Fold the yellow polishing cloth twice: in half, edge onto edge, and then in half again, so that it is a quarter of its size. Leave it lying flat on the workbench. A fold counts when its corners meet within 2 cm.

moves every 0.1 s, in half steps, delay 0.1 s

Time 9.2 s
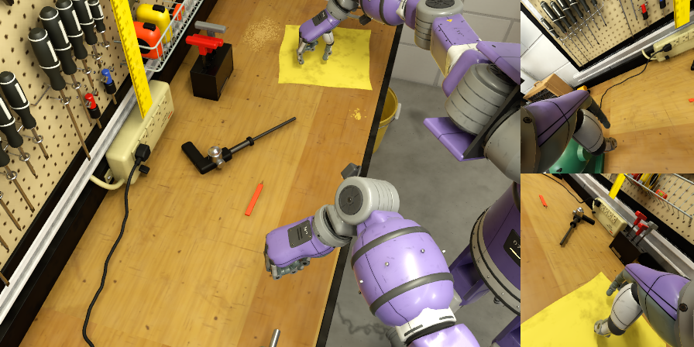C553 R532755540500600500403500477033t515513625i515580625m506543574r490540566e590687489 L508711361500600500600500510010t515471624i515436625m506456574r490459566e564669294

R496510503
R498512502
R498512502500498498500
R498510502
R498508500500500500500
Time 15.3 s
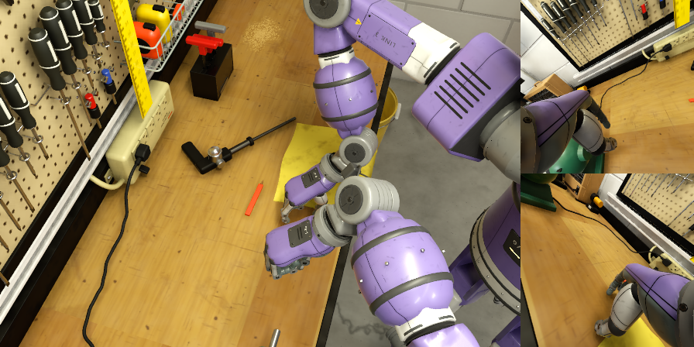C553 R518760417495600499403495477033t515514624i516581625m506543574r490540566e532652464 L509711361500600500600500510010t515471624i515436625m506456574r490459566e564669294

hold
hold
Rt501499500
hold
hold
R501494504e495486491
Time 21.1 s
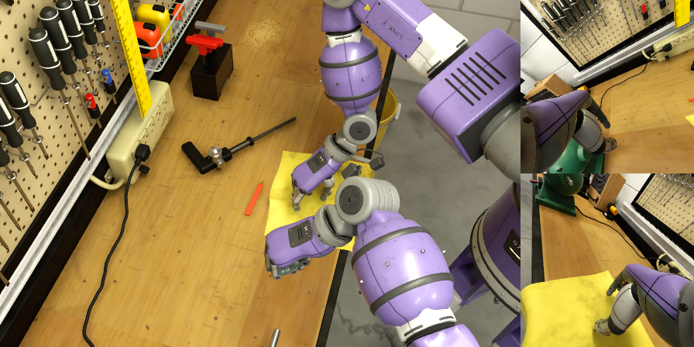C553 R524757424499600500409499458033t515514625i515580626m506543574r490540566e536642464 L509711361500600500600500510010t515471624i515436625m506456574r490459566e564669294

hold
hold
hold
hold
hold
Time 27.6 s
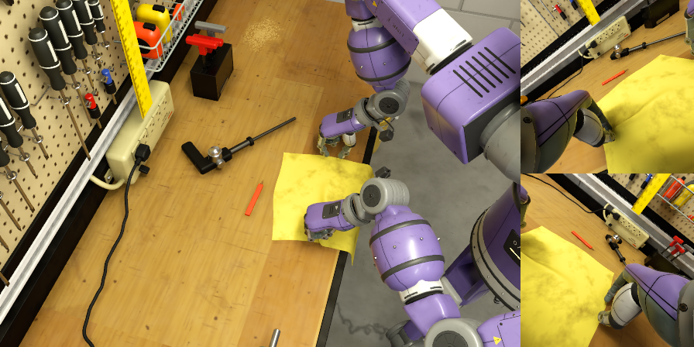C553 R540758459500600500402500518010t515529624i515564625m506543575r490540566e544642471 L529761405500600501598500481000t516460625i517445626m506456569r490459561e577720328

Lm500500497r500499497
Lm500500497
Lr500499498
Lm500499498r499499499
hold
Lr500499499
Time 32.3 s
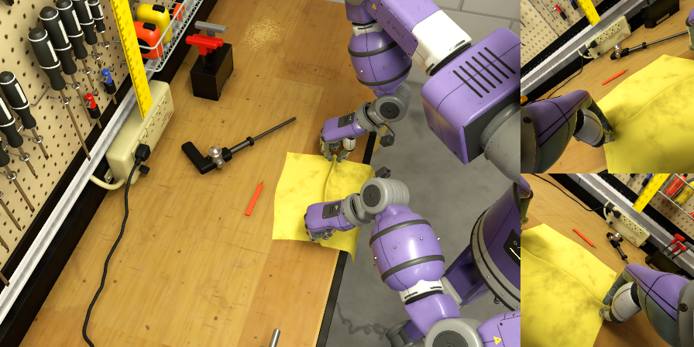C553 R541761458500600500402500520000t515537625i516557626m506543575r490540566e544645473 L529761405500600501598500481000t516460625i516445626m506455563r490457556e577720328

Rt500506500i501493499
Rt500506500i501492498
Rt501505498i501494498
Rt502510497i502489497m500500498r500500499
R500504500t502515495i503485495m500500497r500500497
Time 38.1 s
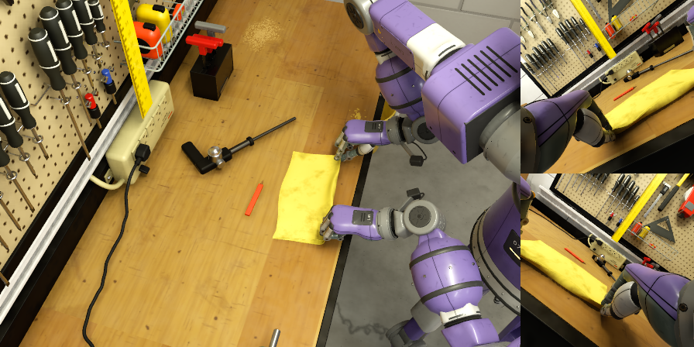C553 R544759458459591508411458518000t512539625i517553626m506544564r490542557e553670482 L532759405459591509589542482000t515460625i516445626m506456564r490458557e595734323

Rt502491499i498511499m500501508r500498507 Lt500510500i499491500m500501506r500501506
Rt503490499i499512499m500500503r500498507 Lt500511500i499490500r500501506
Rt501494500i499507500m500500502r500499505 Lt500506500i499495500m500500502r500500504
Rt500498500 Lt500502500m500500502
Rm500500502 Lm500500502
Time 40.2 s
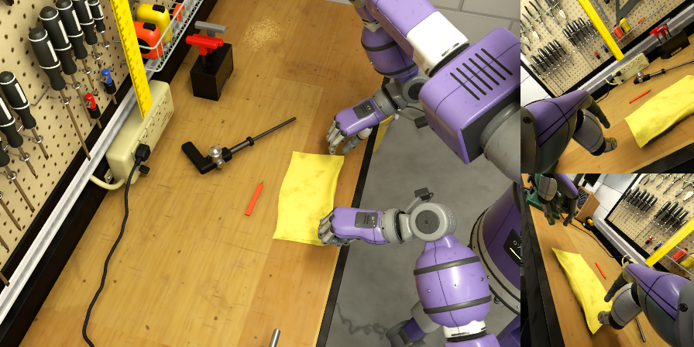C553 R541750455471596497412472462010t515529624i515564625m506544575r490540566e545647474 L531743392464593508590537479010t515471624i515436625m507456574r490460566e592731314

R478496473505466491500 L487482468498504488500e482480472
R477496471507464491500 L487482468498504488500
R477496471507464491500 L487482468496504488500
R477498471507466491500 L487482468496506488500
R477498471506466489500 L485484466496506488500
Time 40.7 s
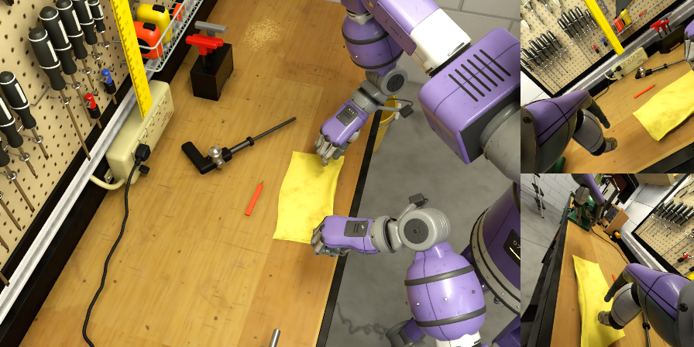C553 R536749447480598495427482434010t515529624i515564625m506544575r490540566e541637467 L528738383474596506593527474010t515471624i515436625m507456574r490460566e588726307

R477498471506464489500 L487484466498504488500
R480500473505464491500 L489482467499504490500
R480502475505464491500 L491482467497504490500
R480508475507466491500 L491484465497504490500
R480514473507466491500e475500467 L491484465499504490500
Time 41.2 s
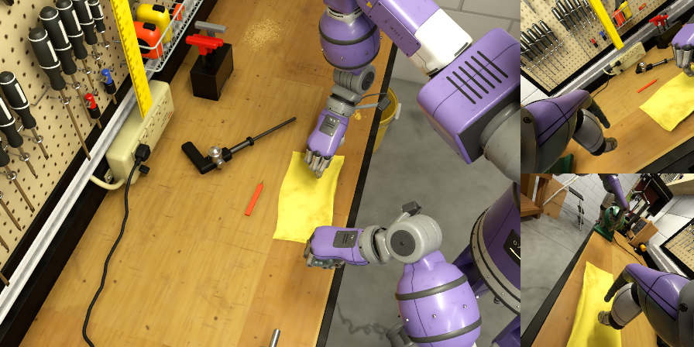C553 R530749440491600496452492413010t515529624i515564625m506544575r490540566e536632459 L525734374484599504594517469010t515471624i515436625m507456574r490460566e585721302

R482516474505468491500e473508470 L491484467499502492500
R484518476505470493500e473510470 L494486471497502492500
R487514482503476495500e481510479 L494490477497502494500
R490512487503484495500 L497494482499502494500
R493506491501490496500 L499494490
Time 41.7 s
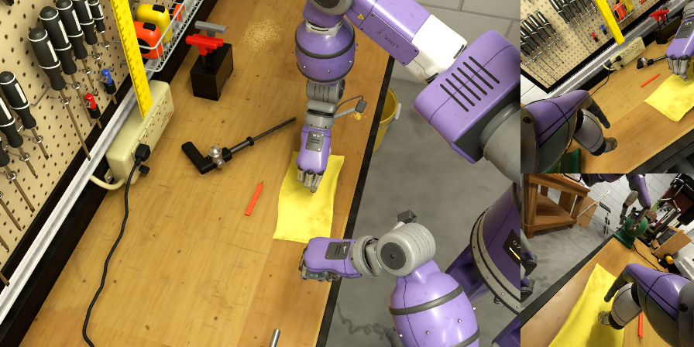C553 R526754434499600499477499403010t515529624i515564625m506544575r490540566e529633450 L523730366491600503594510467010t515471624i515436625m507456574r490460566e583716296

R497504494502494498500 L499498494
L497498496
hold
R500500500 L500500500
hold
hold
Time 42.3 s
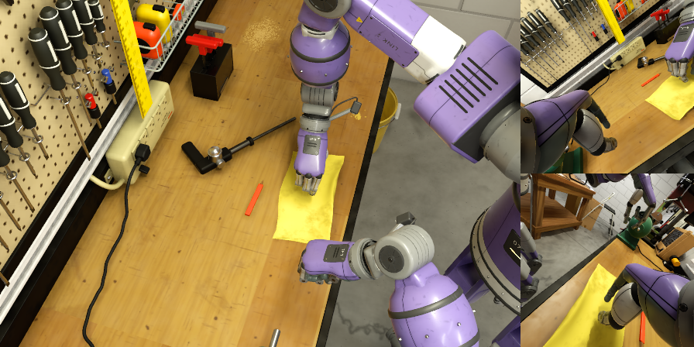C553 R526754434500600500480500402010t515529624i515564625m506544575r490540566e528634449 L523730365491600503594509467010t515471624i515436625m507456574r490460566e583716295

R500504498t500494500i500506500
R500510498t500489500i500511500
R500512498
R500514498500498500500
R500514498
R500514498
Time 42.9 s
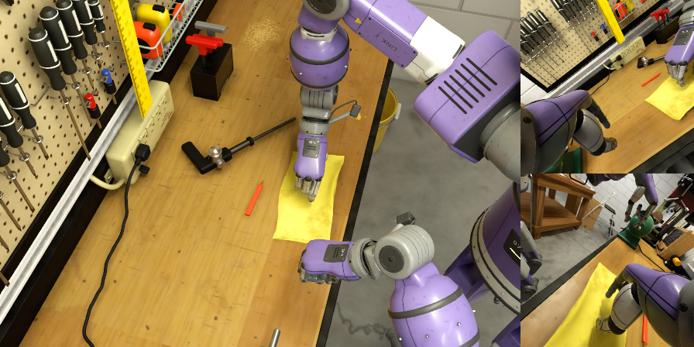C553 R526757433500600500480500402025t515519624i515575625m506544575r490540566e528636451 L523730365491600503594509467010t515471624i515436625m507456574r490460566e583716296

R500512498
R502512498
R502514498
R500514498
R498510498
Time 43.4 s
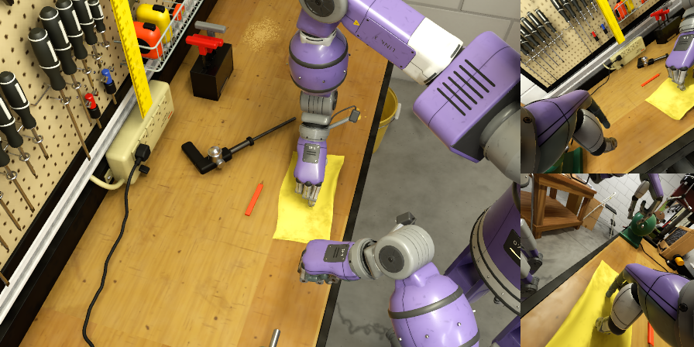C553 R526760432500600500480500402026t515518624i515575625m506544575r490540566e528639453 L523730365491600503594509467010t515471624i515436625m507456574r490460566e583716296

R500508500
R500508500
R498506500
R498504500t501502501
Ri500502501
Ri499502500
hold
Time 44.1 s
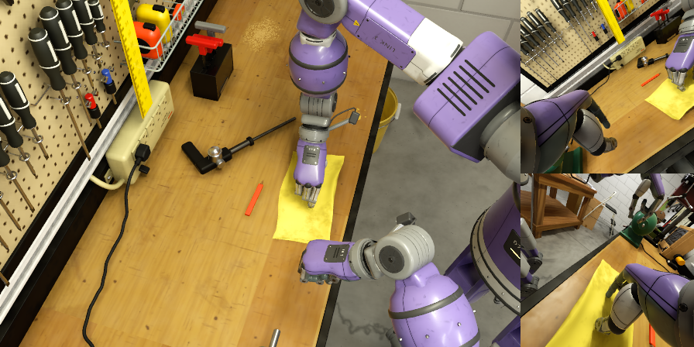C553 R526761432500600500480500402027t515518625i515574626m506544575r490540566e528640453 L523730365491600503594509467010t515471624i515436625m507456574r490460566e583716296

Rt500502500
Ri500502500
R500504500
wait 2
Rt500506499i500496500
hold
Rt500506500i500495500
Ri500495500
Rt500504500i500495500
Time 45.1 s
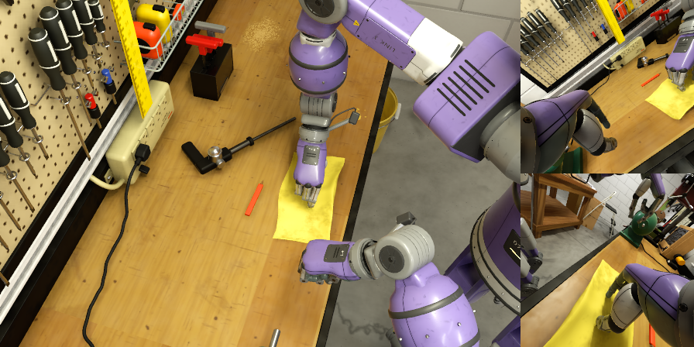C553 R526761432500600500480500402022t515522624i515573625m506544575r490540566e528640453 L523730365491600503594509467010t515471624i515436625m507456574r490460566e583716296

R500506500t500505500i500495500
Rt500506500i500495500
Rt500501500i500495500
R498504500i500494500
Ri501494500
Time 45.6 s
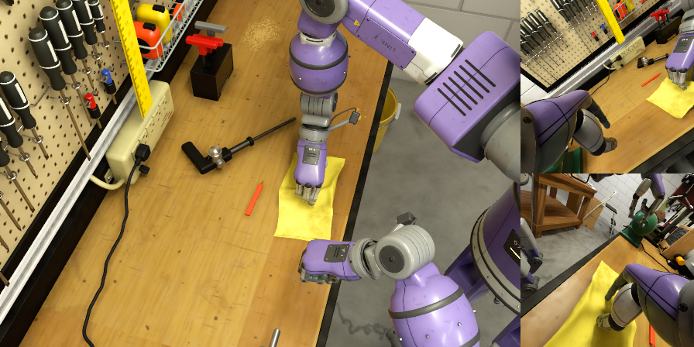C553 R526761432500600501480501402017t514523625i515566626m506544575r490540566e528640453 L523730365491600503594509467010t515471624i515436625m507456574r490460566e583716296

Ri501494500
Ri501493500
Ri501493500
Ri501493500
R500506502i501493499
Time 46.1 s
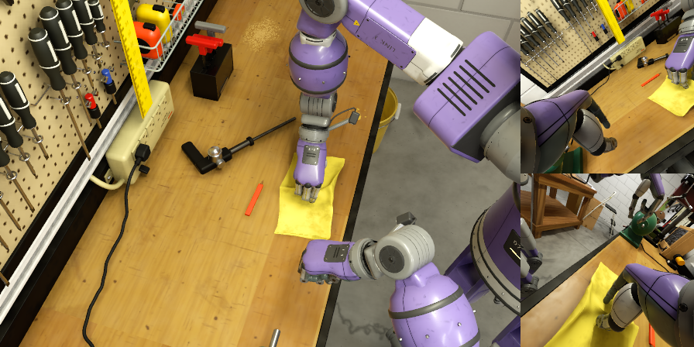C553 R526761432500600500480500402014t515522625i516559626m506544575r490540566e528640453 L523730365491600503594509467010t515471624i515436625m507456574r490460566e583716296

Ri501492499
R500504502i501493499
hold
Rt501503500i500499500
Rt501510499i501495499m500500499r500500499
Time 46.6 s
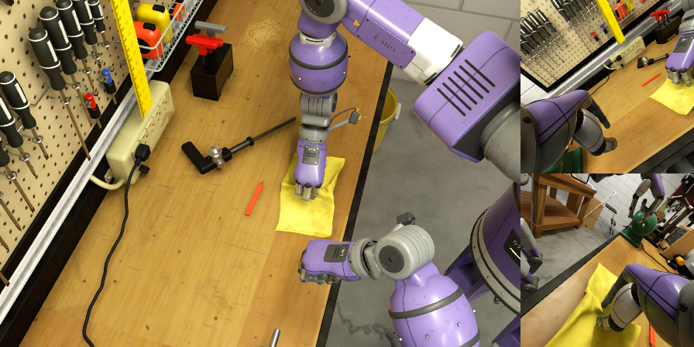C553 R526761432500600500480500402008t515523625i517548625m506544575r490540566e528640453 L523730365491600503594509467010t515471624i515436625m507456574r490460566e583716296

R500506500t501515498i501491497m500500497r500500497
Rt501515497i502490496
R500504500t501513497i501492496m500500497r500500497
Ri501491496m500500497r500500497
Rm500500497
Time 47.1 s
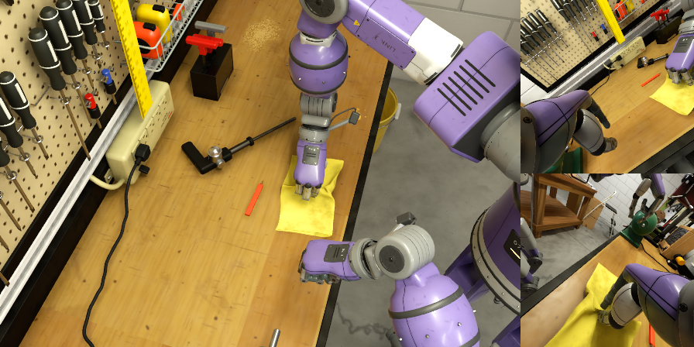C553 R526761432500600500480500402000t515530624i518546624m506544572r490540563e528640453 L523730365491600503594509467010t515471624i515436625m507456574r490460566e583716296

Rm500500497r500500497
Rm500500497
Rm500500497r500501497
Rm500500497r500501497
R500494500m500500497
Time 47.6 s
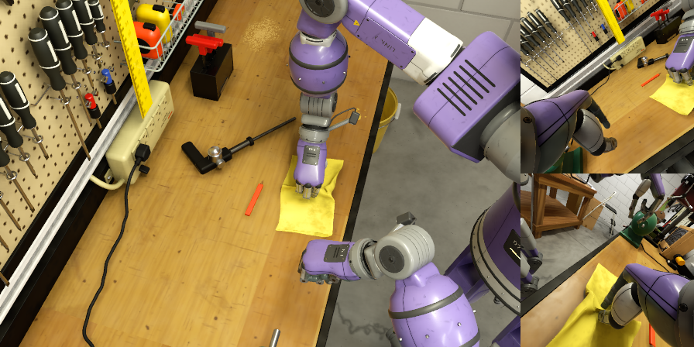C553 R526761432500600500480500402000t515530624i517546624m506544567r490541559e528640453 L523730365491600503594509467010t515471624i515436625m507456574r490460566e583716296

R500484502m500500497r500501498
R498472502m500501498
R500458500r500502499
R500462500
R500480500
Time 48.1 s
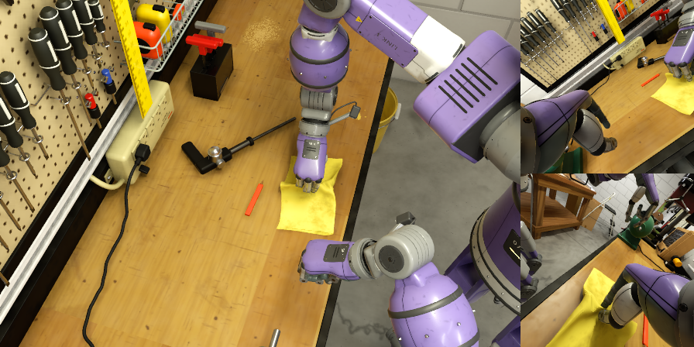C553 R526754432499600500480500402000t515531624i517546624m506545563r490543556e529633450 L523730365491600503594509467010t515471624i515436625m507456574r490460566e583716296

hold
hold
hold
hold
R499476496e512478496
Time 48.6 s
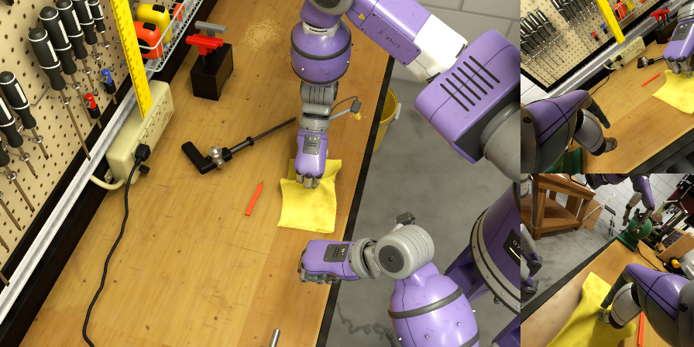C553 R526752432500600500480500402000t515531624i517546624m506545563r490544555e529632449 L523730365491600503594509467010t515471624i515436625m507456574r490460566e583716296

R497448492500500498500e530452497
R493424483e545432493
R490414471e555424488
R484412460498500500500e561428487
R482420450e559440491
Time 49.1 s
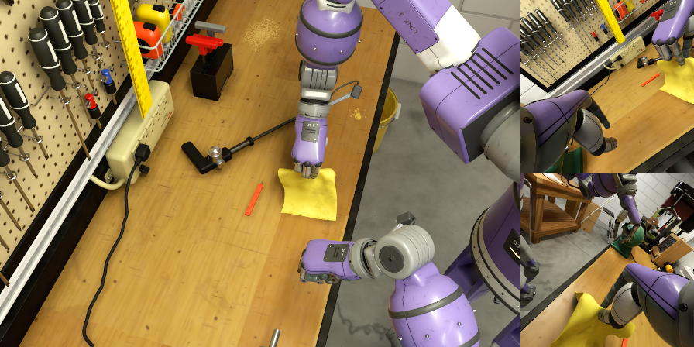C553 R524735428500600500480500402000t515531624i517546624m506545563r490544555e538619448 L523730365491600503594509467010t515471624i515436625m507456574r490460566e583716296

R481436442494500499500e549460503
R480450436490500500500e539482520
R482486436486500502500e518520554
R488518445480500503500e502556581
R495540481476500504500
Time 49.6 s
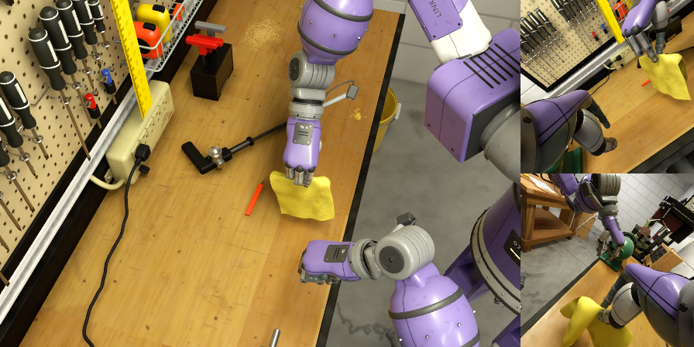C553 R518724411499600492480491402000t515531624i517546624m506545563r490544555e550611451 L523730365491600503594509467010t515471624i515436625m507456574r490460566e583716296

R500552516477502506500
R508550537479502505500
R512546551484500502500
R511538559490500501500
R511532561492500501500
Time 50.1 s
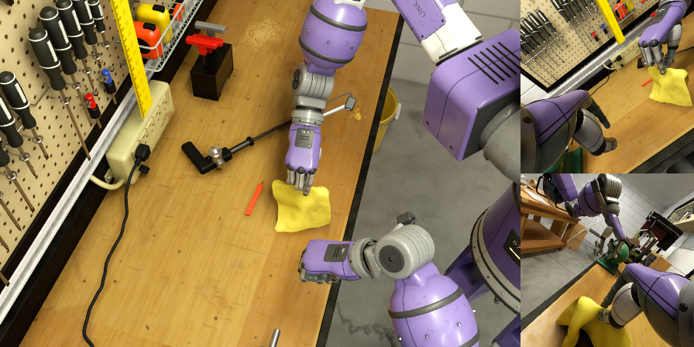C553 R520736418495596474481473406000t515531624i517546624m506545563r490544555e550630469 L523730365491600503594509467010t515471624i515436625m507456574r490460566e583716295

R512534565492500501500
R512538563490500501500
R511542559490500501500
R511548559490500501500
R511548559490500501500
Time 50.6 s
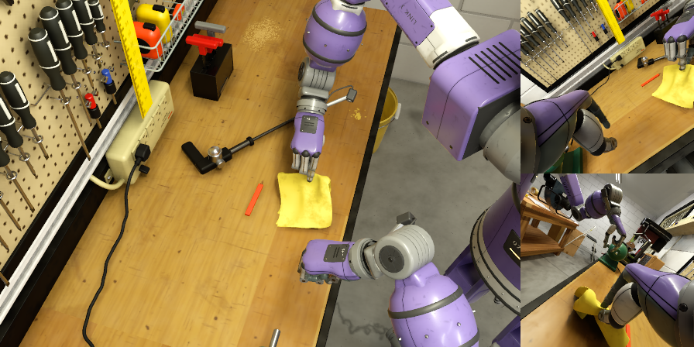C553 R523746434493593465481464408000t515531624i518546624m506545563r490544555e550640475 L523730365491600503594509467010t515471624i515436625m507456574r490460566e583716296

R511546557488500502500
R511544557490500503500
R508540555492500503500
R507528549496500501500
R509518545
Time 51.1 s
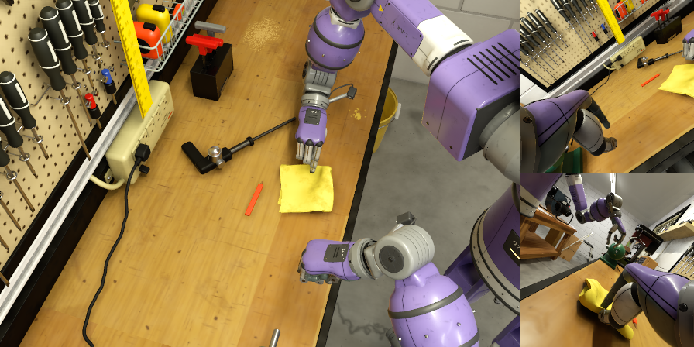C553 R526757449491590456482456412000t515531624i518546624m506545563r490544555e550655480 L523730365491600503594509467010t515471624i515436625m507456574r490460566e583716296

R507508533
R504504524
R502502514
R501502508
hold
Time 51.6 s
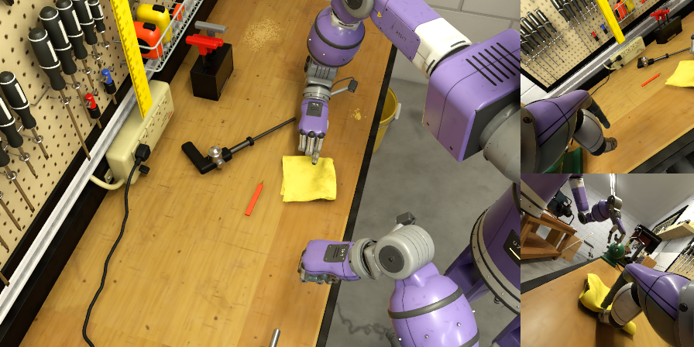C553 R528759455492590457482456412000t515531624i517546624m506545563r490544555e550660480 L523730365491600503594509467010t515471624i515436625m507456574r490460566e583716296

hold
hold
R496480488506500499500
R494458475512500498500
R492438461518500497500
R492428449520500497500
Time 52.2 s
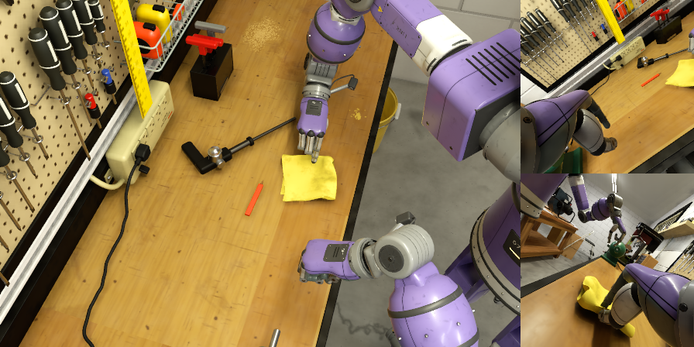C553 R527755453492592460482460410000t515531624i518546624m506545563r490544555e550653479 L523730365491600503594509467010t515471624i515436625m507456574r490460566e583716296

R491426443520500497500
R489430441518500497500
R488430437516500498500e504410447
R488434433516500496500
R487440429516500496500
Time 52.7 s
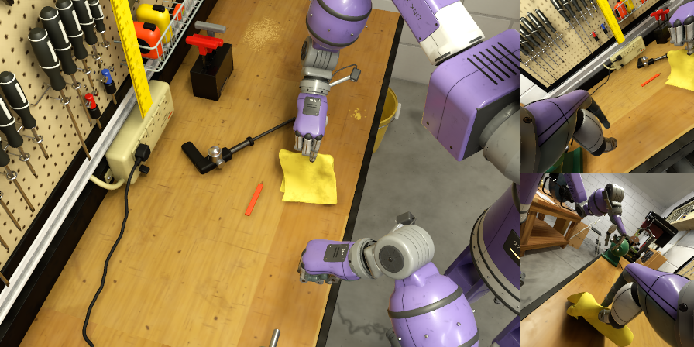C553 R524735437495598479480478404000t515531624i518546624m506545563r490544555e551622465 L523730365491600503594509467010t515471624i515436625m507456574r490460566e583716296

R487450425514500498500
R487464429510500499500
R491478439508500497500e507480483
R491486453506500499500e510494502
R493490465e509500509
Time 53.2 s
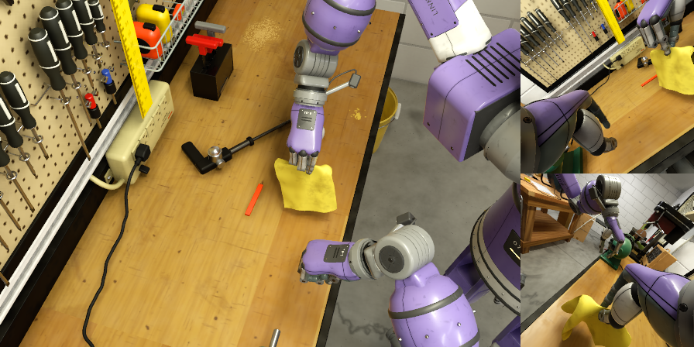C553 R520725421498599490480490403000t514531624i518546624m506545563r490544555e552613456 L523730365491600503594509467010t515471624i515436625m507456574r490460566e583716296

R497494478500500500500e505502507
R498498488
hold
hold
hold
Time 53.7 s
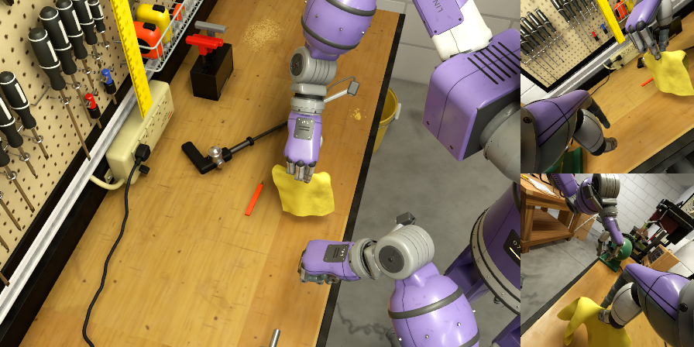C553 R519724416498600491480491402000t514531624i518546624m506545563r490544555e553613457 L523730365491600503594509467010t515471624i515436625m507456574r490460566e583716296

hold
hold
hold
hold
hold
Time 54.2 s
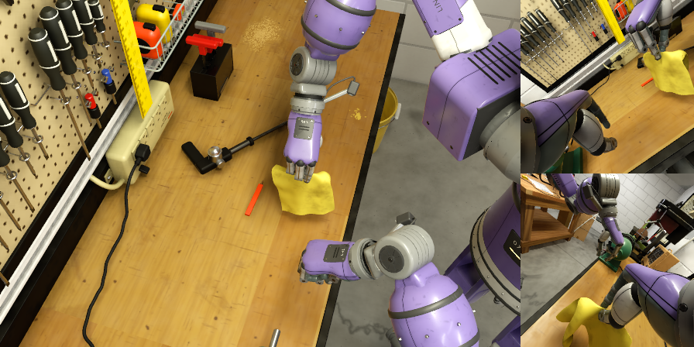C553 R519724416498600491480491402000t514531624i518546624m506545563r490544555e553613457 L523730365491600503594509467010t515471624i515436625m507456574r490460566e583716296

hold
hold
hold
hold
hold
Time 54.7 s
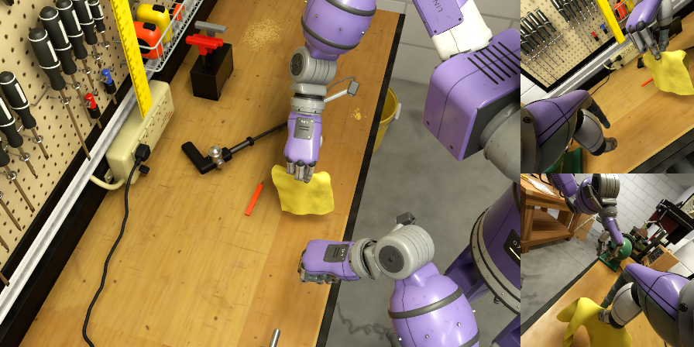C553 R519724416498600491480491402000t514531624i518546624m506545563r490544555e553613457 L523730365491600503594509467010t515471624i515436625m507456574r490460566e583716296

hold
hold
hold
hold
hold
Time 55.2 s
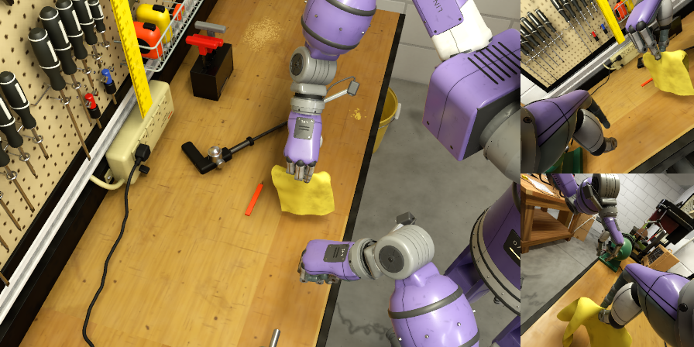C553 R519724416498600491480491402000t514531624i518546624m506545563r490544555e553613457 L523730365491600503594509467010t515471624i515436625m507456574r490460566e583716296

hold
hold
hold
hold
R501500504502500500500
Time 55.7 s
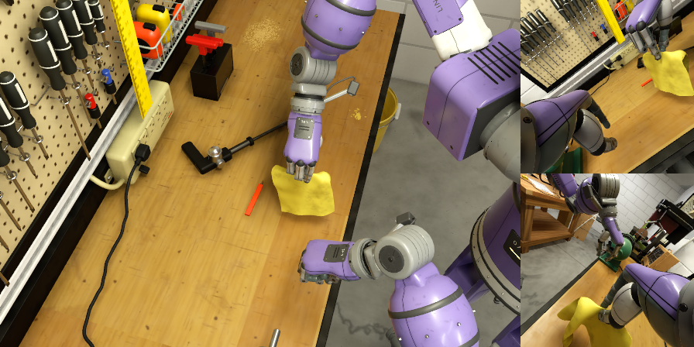C553 R519724416498600491480491402000t514531624i518546624m506545563r490544555e553613457 L523730365491600503594509467010t515471624i515436625m507456574r490460566e583716296

R506500523
R509500547504500499500
R512500569506500499500
R515500587508500499500
R516500593510500499500
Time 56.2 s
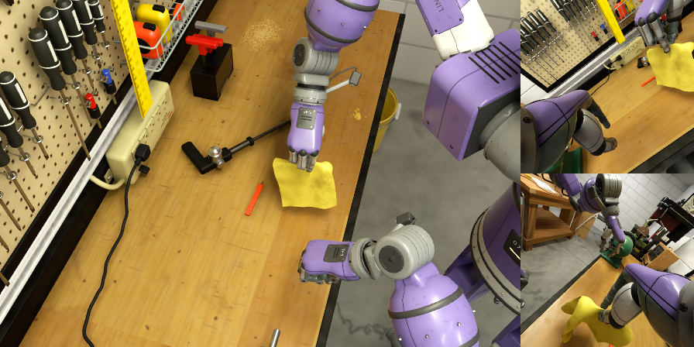C553 R521724425499600494480494402000t514531624i518546624m506545563r490544555e555612457 L523730365491600503594509467010t515471624i515436625m507456574r490460566e583716296

R515500589510500499500
R515500583510500499500
R514502579512498496500
R513502571512498496500
R512506565512500498500
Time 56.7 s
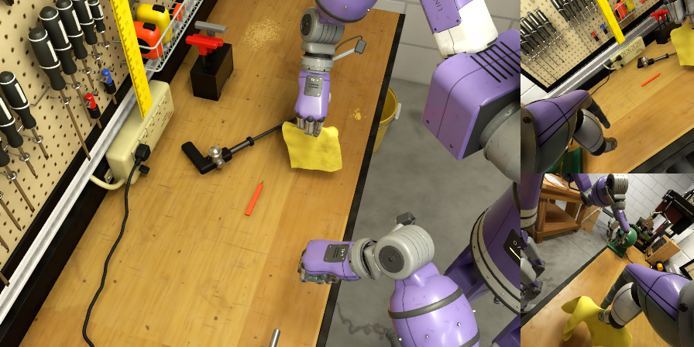C553 R526724448500600502480502402000t514531624i518546624m506545563r490544555e558611458 L523730365491600503594509467010t515471624i515436625m507456574r490460566e583716295

R510514551516500498500
R505524534520500497500
R501536504519500495500
R497542478516500496500
R492542463514500498500
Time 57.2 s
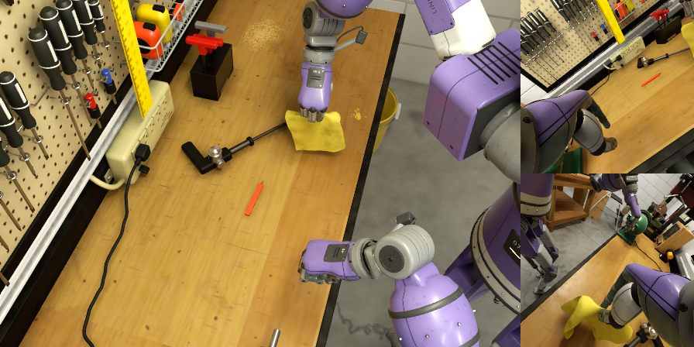C553 R528730459504598518481518404000t514531624i518546624m506545563r490544555e553613457 L523730365491600503594509467010t515471624i515436625m507456574r490460566e583716296

R491538453512500500500
R492534447510500499500
R491532443508500499500
R489534441508500499500
R489536443508500499500
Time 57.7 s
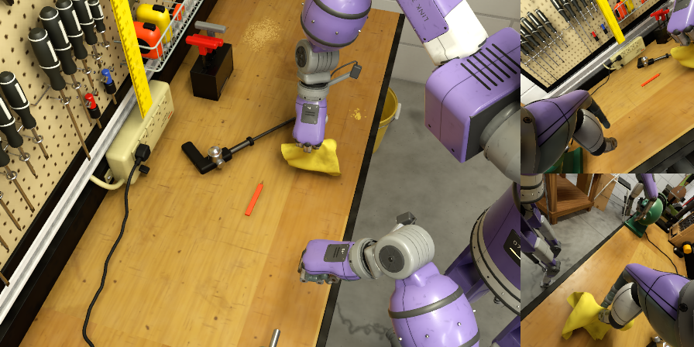C553 R526739447506596526481527406000t514531624i518546624m506545563r490544555e546616455 L523730365491600503594509467010t515471624i515436625m507456574r490460566e583716296

R490542445510500499500
R490546447510500500500
R490546447510500500500
R490544449510500499500
R490542447508500499500
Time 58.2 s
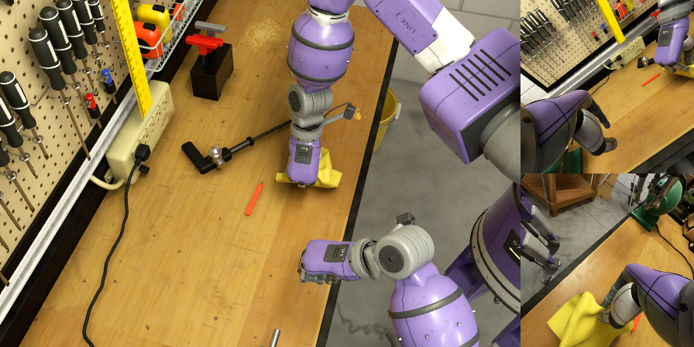C553 R523750433507593535481536409000t514531624i518546624m506545563r490544555e535625450 L523730365491600503594509467010t515471624i515436625m507456574r490460566e583716296

R490538449506500499500
R493526455
R494516460
R494506473
R495504481500500502500
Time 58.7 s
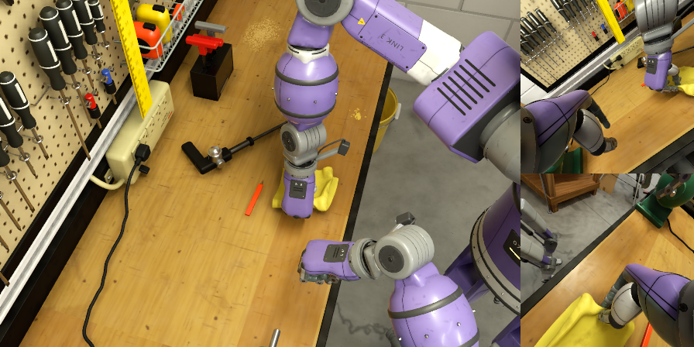C553 R520759420509591540482541411000t514531624i518546624m506545563r490544555e524634441 L523730365491600503594509467010t515471624i515436625m507456574r490460566e583716296

R498502488
R499500494
hold
hold
R500500500
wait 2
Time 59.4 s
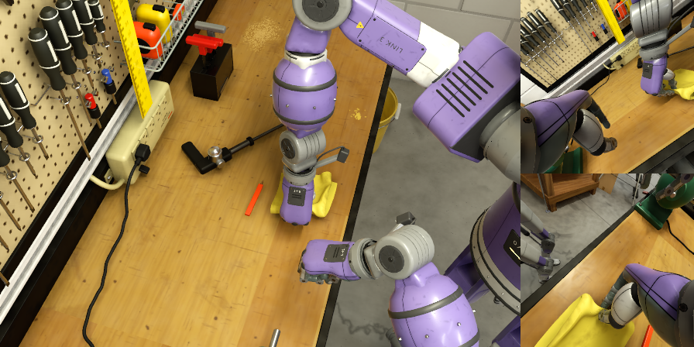C553 R520759418508591540482541411000t514531624i518546624m506545563r490544555e524634441 L523730365491600503594509467010t515471624i515436625m507456574r490460566e583716296

Rt501504499i500500499m500499502r500499502
Rt501494500i498517502m500499506r500499505
Rt501487500i498527502m500499510r500497507
Rt500486501i498524501m500499509r500499506
Ri499516500r500499505
Ri499511500r500499504
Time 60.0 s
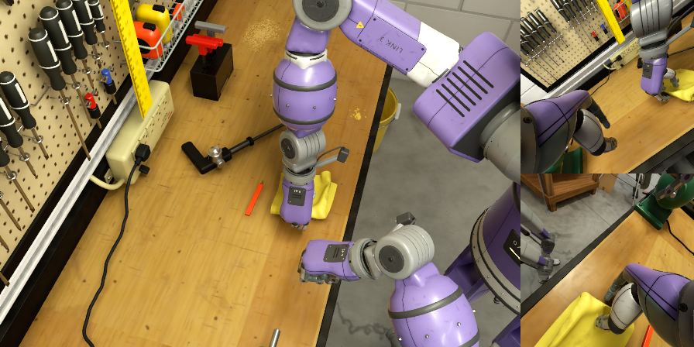C553 R520759418508591540482541411022t515519624i516568625m507543573r490541563e524634441 L523730365491600503594509467010t515471624i515436625m507456574r490460566e583716296

Ri499510500
Ri499511501
Ri499511501
Ri499511501
Ri499512501
Ri499513501
R500502500
Ri498514501
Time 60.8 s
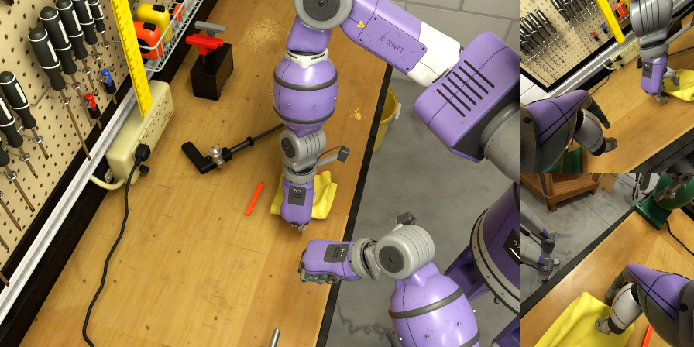C553 R520759418508591540482541411026t515517625i516572625m507543574r490540566e524634441 L523730365491600503594509467010t515471624i515436625m507456574r490460566e583716296

R500500498i498514501
R500496498i498514501
R500490498496500501500i499514500
R498482500488500500500
R502468514478500501500i500503500
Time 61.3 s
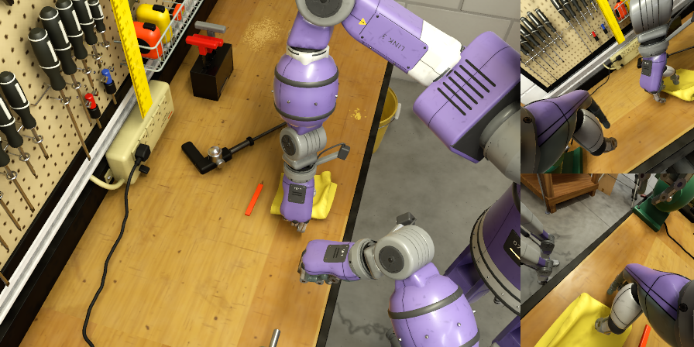C553 R519756418507593536482537409033t515517625i514587626m507543574r490540566e526632443 L523730365491600503594509467010t515471624i515436625m507456574r490460566e583716296

R507462533470500504500i501492500
R516470554467500507500i501489500
R521484570466500505500
R521498570470500504500i500496500
R517510558478500503500i500498500
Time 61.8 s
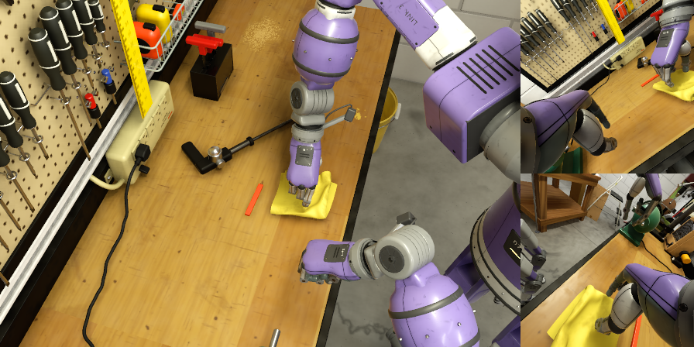C553 R523750429502599511480511403028t515517625i515578626m507543574r490540566e542631463 L523730365491600503594509467010t515471624i515436625m507456574r490460566e583716295

R512514541486500502500
R508512529490500501500
R505508517
R503504510
R501502504
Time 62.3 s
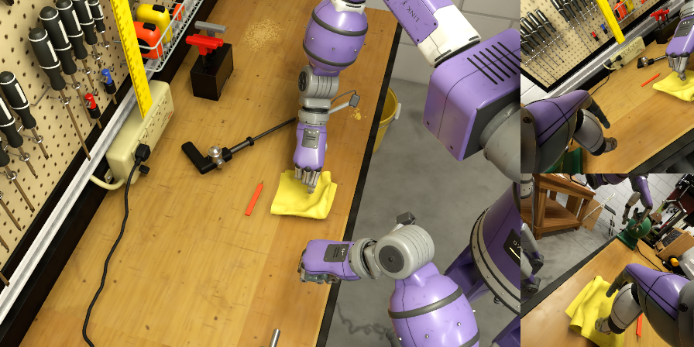C553 R525753437500600500480500402028t515517625i515576626m507543574r490540566e549636472 L523730365491600503594509467010t515471624i515436625m507456574r490460566e583716296

hold
hold
hold
R507500495498500500500t500495500i500505500
R513500490t500490500i500510500
R512502488
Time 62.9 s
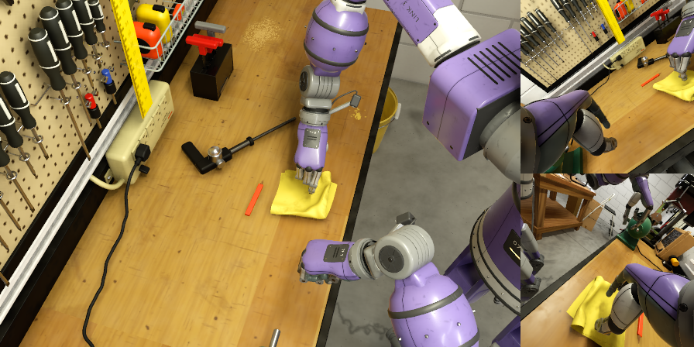C553 R527753436500600499480499402034t515513625i515581626m507543574r490540566e550636473 L523730365491600503594509467010t515471624i515436625m507456574r490460566e583716296

R511504490
R509508491
R507510493
R507512495
R508514497
